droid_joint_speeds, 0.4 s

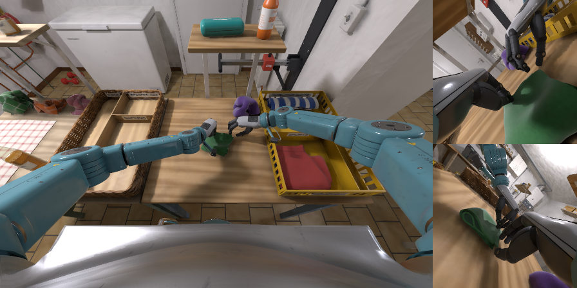R joints 69 30 -98 59 -18 39 75, 539 -86 37, 9 42 -90, 19 88 43, 22, tips 15 29 124, 21 65 125, 4 65 125. L joints 54 23 -84 88 -4 -46 74, 545 17 27, 32 -13 -94, -87 35 -35, 0, tips 14 -49 122, 22 -45 124, 8 -51 126. Torso joints 340. Base. Head 0 57. Camera 126 0 582, 54 0 -84, 0 -100 0

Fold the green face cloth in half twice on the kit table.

[0.08, 0.14, -0.18, 0.45, -0.09, -0.42, 0.20, 0.80, 0.000, 0.003, 0.000, 0.000, -0.005, -0.001, 0.000, -0.003, -0.001, 0.00, 0.00, 0.00, 0.00, 0.00, 0.00, 0.00, 1.00, 0.000, 0.000, 0.000, 0.000, 0.000, 0.000, 0.000, 0.000, 0.000, 0.000, 0.000, 0.000, 0.000, 0.00, 0.00]
